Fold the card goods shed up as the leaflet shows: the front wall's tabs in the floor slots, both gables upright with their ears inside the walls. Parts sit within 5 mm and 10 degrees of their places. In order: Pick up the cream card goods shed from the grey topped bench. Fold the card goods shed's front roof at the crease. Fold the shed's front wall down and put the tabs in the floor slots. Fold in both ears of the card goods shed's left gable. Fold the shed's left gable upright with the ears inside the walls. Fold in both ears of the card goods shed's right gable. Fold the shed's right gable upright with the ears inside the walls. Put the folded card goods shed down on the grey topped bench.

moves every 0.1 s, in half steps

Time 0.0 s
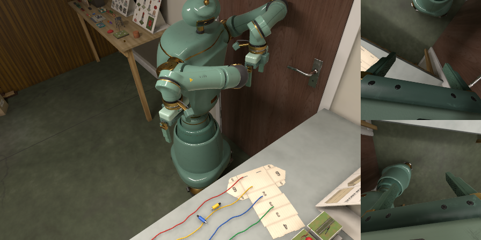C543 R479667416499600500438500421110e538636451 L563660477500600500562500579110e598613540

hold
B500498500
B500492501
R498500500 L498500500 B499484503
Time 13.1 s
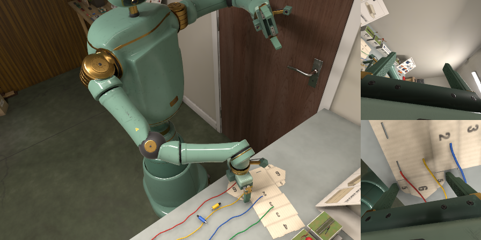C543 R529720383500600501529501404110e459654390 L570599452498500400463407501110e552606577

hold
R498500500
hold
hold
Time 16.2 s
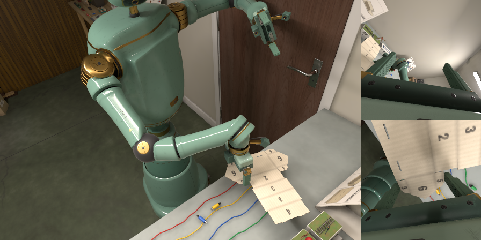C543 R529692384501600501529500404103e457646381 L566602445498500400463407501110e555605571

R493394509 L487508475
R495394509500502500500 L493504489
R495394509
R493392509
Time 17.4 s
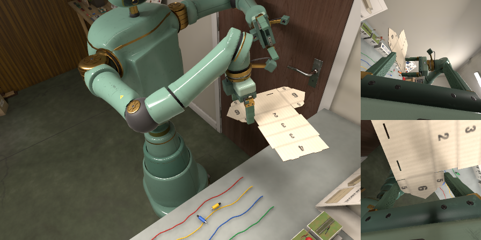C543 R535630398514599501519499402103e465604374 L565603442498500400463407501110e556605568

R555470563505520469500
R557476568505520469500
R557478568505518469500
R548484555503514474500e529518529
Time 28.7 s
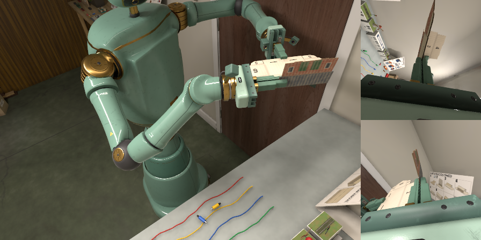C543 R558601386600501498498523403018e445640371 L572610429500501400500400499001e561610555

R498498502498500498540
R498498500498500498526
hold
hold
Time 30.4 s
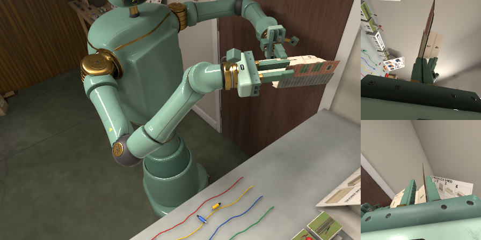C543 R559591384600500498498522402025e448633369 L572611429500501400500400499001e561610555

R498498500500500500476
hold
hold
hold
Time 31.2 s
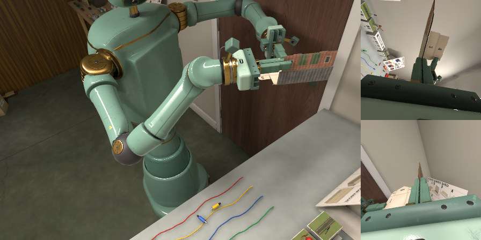C543 R559588387600500498498501400001e448630368 L572610429500501400500400499001e561610555

R498480536440500500500
R498480542434500499500
R499484546430500499500
R499488548428500500500
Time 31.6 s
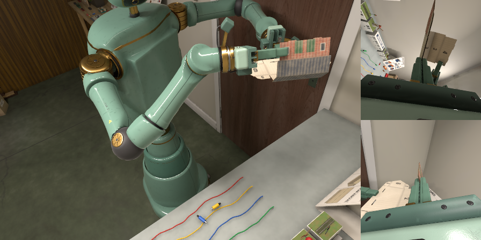C543 R559585396600500498499452412001e450623367 L572610429500501400500400499001e561610555

R499492546428500500500
R497496545428500500500
R497500545428500500500
R498502542428500500500
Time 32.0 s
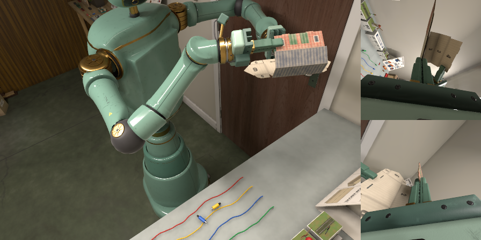C543 R559585406600500499500413450001e452616366 L572610429500500400500400500001e561610555

R498506540428500500500e508462501
R498510538428500500500e506464499
R498514536427500498500e508468503
R500516534427500498500
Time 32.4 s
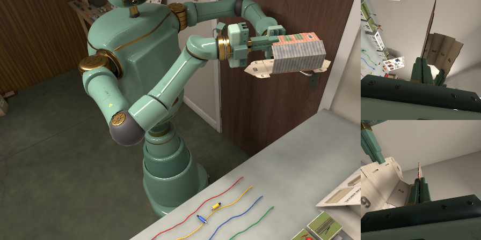C543 R559587414600500499500400502001e454608367 L572610429500500400500400500001e561611555

R499518530428500500500
R499522528428502500500
R499522524427500498500
R500522520427500498500
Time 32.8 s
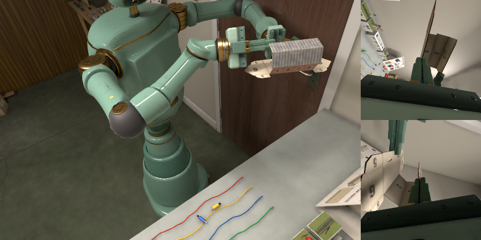C543 R559592419600501499501416554001e456602368 L572610429500500400500400500001e561611555

R500522518428500500500
R499524514428500500500
R499524512433500497500
R499522510441500498500e507474509
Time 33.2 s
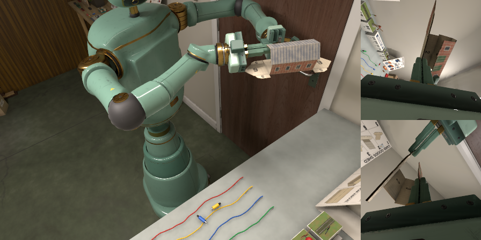C543 R559598422600501499502454589001e457596369 L572610429500500400500400500001e561610555

R499520508452500499500e505476508
R499518508458500498500e505484506
R499516506464500498500e505486506
R500512504470500499500e502492502
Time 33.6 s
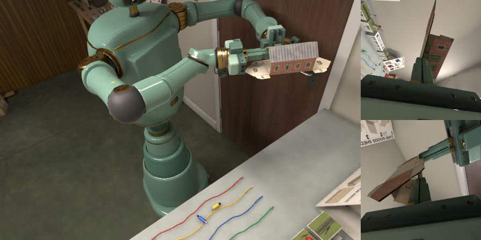C543 R559601424600501498502483598001e458592370 L572610429500500400500400500001e561610555

R500510502476498499500e502494504
R498508500482498498500
R498504500488500499500
hold
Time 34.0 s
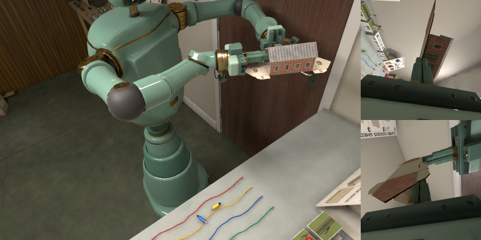C543 R559603424600501498502495600001e458590371 L572610429500501400500400499001e561610555

hold
R500498502500498498500
hold
hold
R499490492486500497500
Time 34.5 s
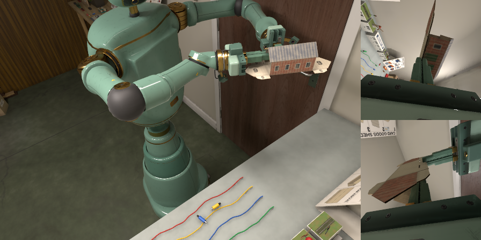C543 R559603424600501499501495600001e458590371 L572610429500501400500400499001e561610555

R498480484472500497500
R498478484470498497500
R499482486476498499500
R499488492486500497500
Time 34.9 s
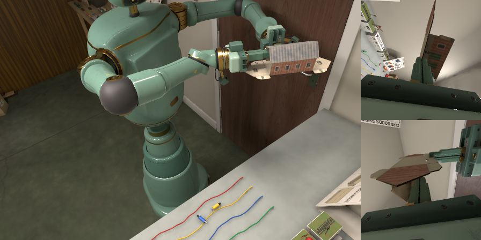C543 R559600420600501499501514599001e455584370 L572610429500500400499400500001e561610555

R500496500498500498500
R499506510512498499500
R500516516526498497500
R500518518528498497500
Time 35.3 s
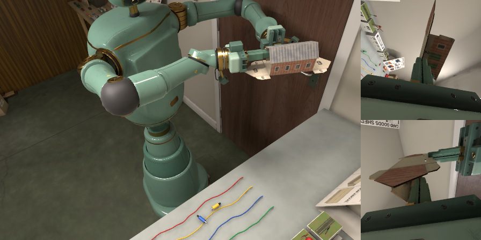C543 R559601422600501499501506600001e456587370 L572610429501501400500400499001e561610555

R500514516524498498500
R499508510514500499500 L498498500500502502500
hold
hold
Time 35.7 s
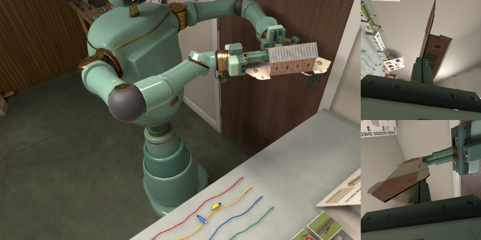C543 R559603424600500498502495600001e458591370 L572610429500501400500400499001e561610555

R498498500500498498500 L498500500
hold
hold
hold
R500504502
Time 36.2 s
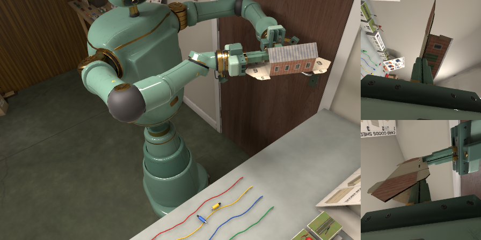C543 R559603424600500499501495600001e458591370 L572611429500501400500400499001e561610555

R500508502
R498510502
R498510500
R498512502
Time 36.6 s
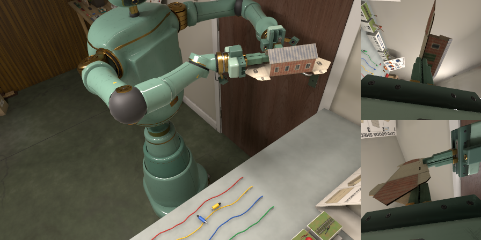C543 R559605424600500499501495600001e458593370 L572611429500501400500400499001e561610555

R498496500 L498498500
hold
hold
R500500502
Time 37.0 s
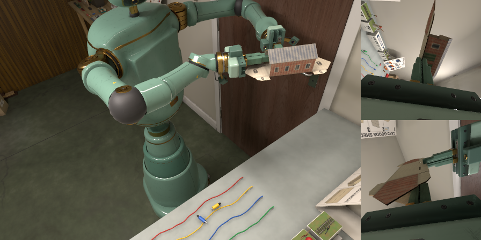C543 R559605424600500499501495600001e458592370 L572611429500501400499400499001e561610555

hold
hold
L498498500
R500502504
R501502506
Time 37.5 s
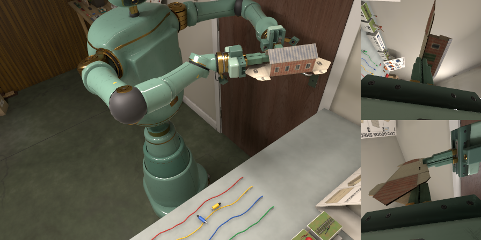C543 R559605424600500498502495600001e458593370 L572611429500501400499400499001e561610555

R501502508502498500500 L498498500
R501502510
R501502510
R499502508
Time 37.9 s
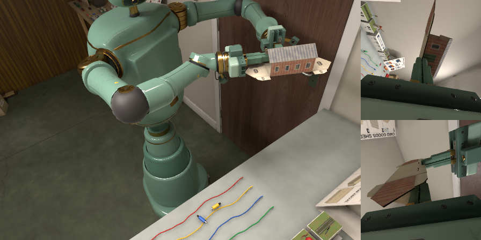C543 R559605425600500499501494600001e459593371 L572611429500501400500400499001e561610555

R499500508
hold
hold
R501500506
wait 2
R500502500
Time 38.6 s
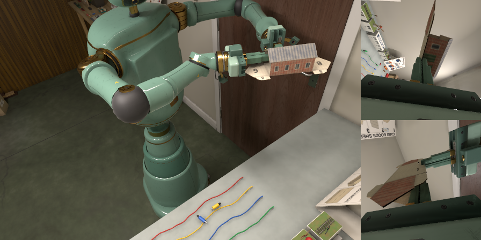C543 R559605426600500498502495600001e460593371 L572611429500501400500400499001e561610556

R500504496
hold
R500502498500500500519
hold
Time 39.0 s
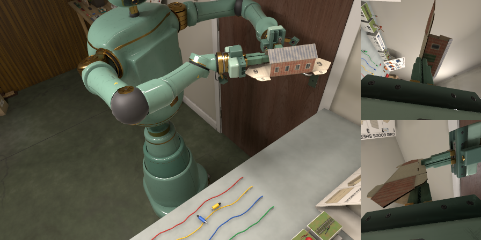C543 R559606425600500499501494600018e459593371 L572611429500501400500400499001e561610555

R500500502500500500500
hold
R494498501
R472496499
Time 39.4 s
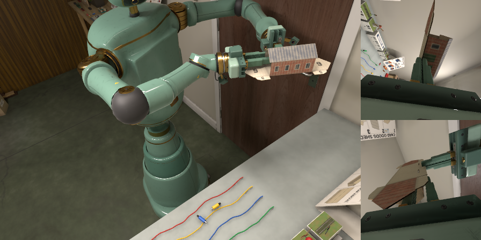C543 R559606425600501499501494600020e459593371 L572611429500501400500400499001e561610555

R443496498500500500540
R421500490498500500500
R413508479496500500540 L498498500501500506500
R425530472494500501540 L498498500500498542500
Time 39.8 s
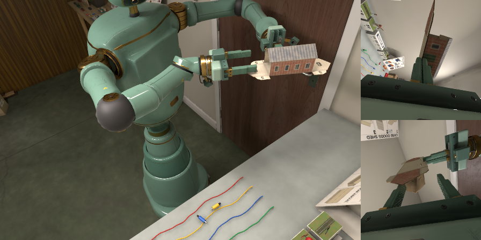C543 R544606423600501499501496600074e449594365 L572611429500501400502400499001e561610555

R445552470494500499536e447532475 L500500500499498583500
R479572474 L500500500498500601500
R516582482 L500500500499500603500
R547574489 L500498502501500602500
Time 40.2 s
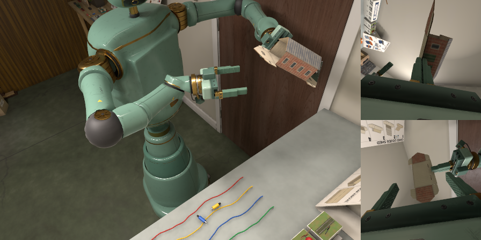C543 R539621418600500499501499600110e443604362 L572611429500501400565424500001e561609555

R568560493498500500500 L500500502501500602500
R582544497e555516524 L500498502499500603500
R584532499498498500500 L500500500498500595500
R570522501 L500500500500500558500
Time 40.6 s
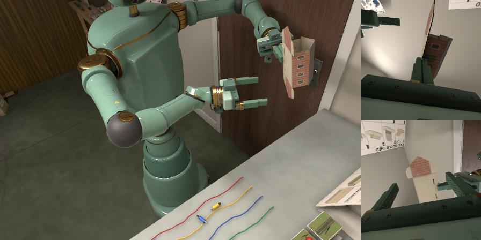C543 R555631416600500499501500600110e454609367 L572611429500500400600490500001e561607555

R550516499498500502500 L498500500500500520500
R526506499
hold
hold
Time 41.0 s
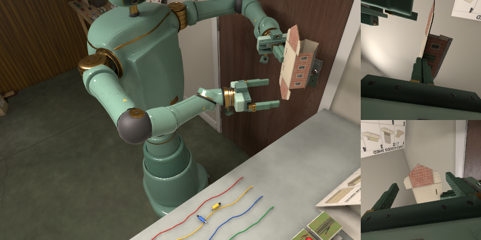C543 R562633416600501499501501600110e458610369 L572611429500501400600500500001e561607555

hold
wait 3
L500498502
hold
hold
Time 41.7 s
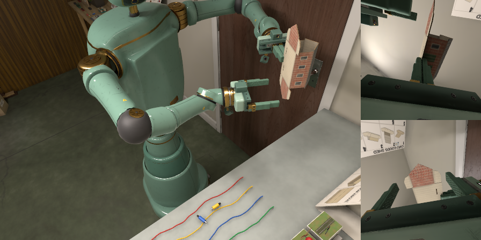C543 R562633416600501499501501600110e458610369 L572611429500501400600499500001e561607555

hold
R520496502502500500500 L498500500
R540494502504500500500
R543496504
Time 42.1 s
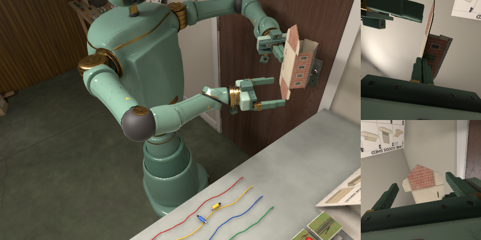C543 R568633416600501499501499600110e461610371 L572611429500501400600499500001e561607555

R536498502
R522498502
R510498499
R502500500
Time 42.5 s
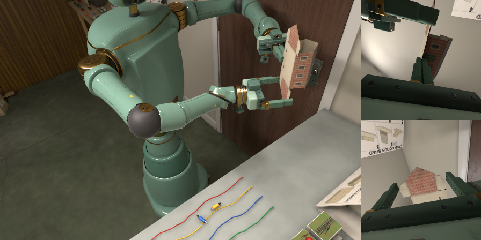C543 R573633416600501499501499600110e464610373 L572611429500501400600499500001e561607555

hold
R498500500500500500491
R498498500
hold
hold
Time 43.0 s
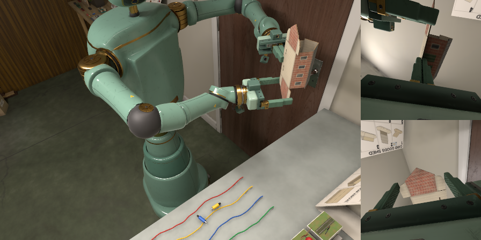C543 R572633416600501499501499600103e464610373 L572611429500501400600499500001e561607555

hold
hold
R504498502
R508498501
R510498501
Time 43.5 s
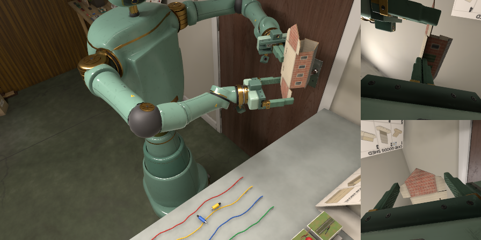C543 R574633416600501499501499600103e465610374 L572611429500501400600499500001e561607555

R512500501500500500492
R512500501
R508500501500500500494
R508504501
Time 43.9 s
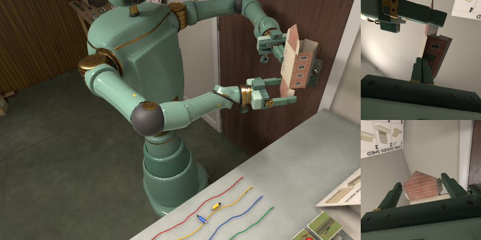C543 R576633416600501499501499600090e466610375 L572611429500501400600499500001e561607555

R506506501500500500490
R504508500
R500508500500500500490e502500502
R498508502e502500502 L498496500500500500500
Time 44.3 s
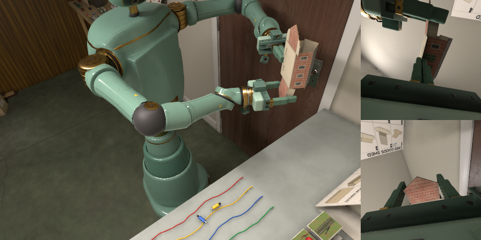C543 R577635416600501499501499600071e467611376 L572611429500501400600499500001e561607555

R498506502e502502502
hold
hold
R500500500500500500490
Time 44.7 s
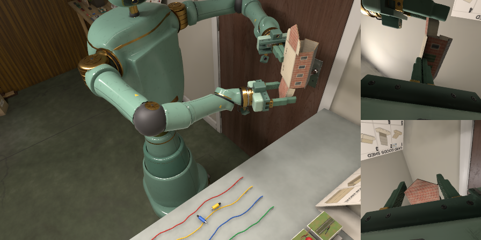C543 R577635416600501499501499600065e467611376 L572611429500501400600499500001e561607555

hold
hold
hold
R488498499 L498500500500500522500
R478496500 L500500500499500544500
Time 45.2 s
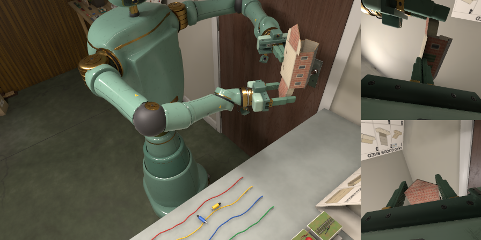C543 R576635416600501499501499600065e467611375 L572611429500501400600506500001e561606555

R472492499 L498498500500500554500
R472490499 L498498500500498560500
R472486499 L500498502499498562500
R474484499 L500500502498500561500
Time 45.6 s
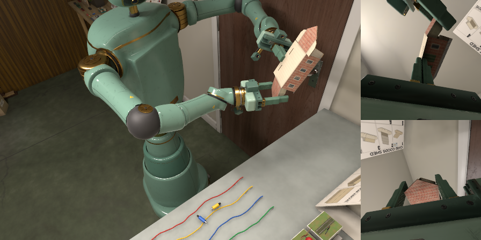C543 R570634416600501499501499600065e463610372 L572611429500501400588548500001e561606555

R478482500 L500500502500500556500
R482484500 L498500500501498548500
R488488499 L498498500501498528500
R496494500500500500517 L500498502499500510500
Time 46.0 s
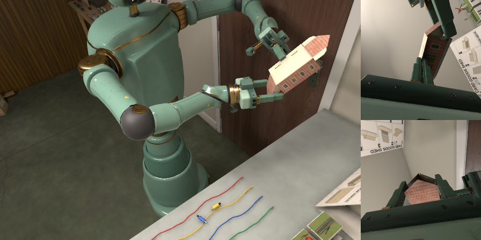C543 R567631416600501500500499600065e460608370 L572611429500501400566575501001e561605555

R500498500
L500500500
hold
R492498499
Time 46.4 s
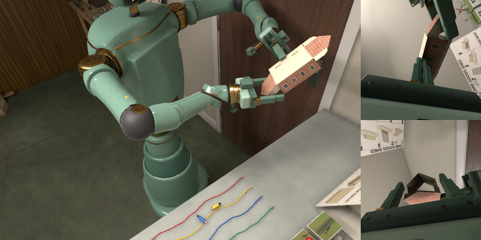C543 R567631416600501500500499600082e460608370 L572611429500501400566575501001e561605555

R462498500
R432494499
R432482499
R452474501e470480483
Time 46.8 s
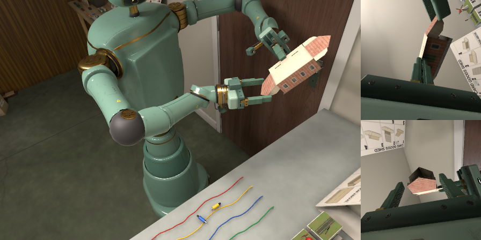C543 R556629416600501499501499600082e453608366 L572611429500501400566575501001e561605555

R480480502
R498492500500500500460
R504496500500500500460
R502498500500500498461 L498498500500500502500
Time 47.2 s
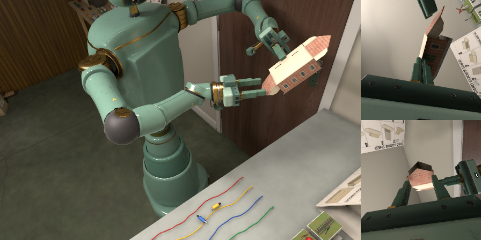C543 R554626416600501499501499600042e452605365 L572611429500501400566575501001e561605555

R508500501 L498498500501500508500
R514502501 L498500502500500516500
R512496501 L500500502499500530500
R506490501 L500500500500500542500
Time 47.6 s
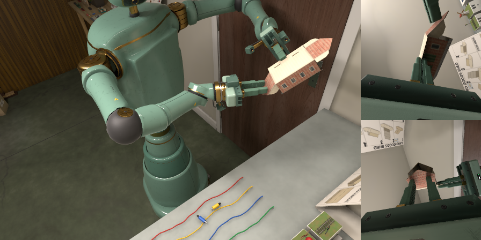C543 R556626416600500500500499600026e453606366 L572611429500501400555583501001e561604555

R502482500 L498498500499500550500
R500478500 L496498500500500554500
R502476502 L496498500499500552500
R504478502 L496498500499502548500
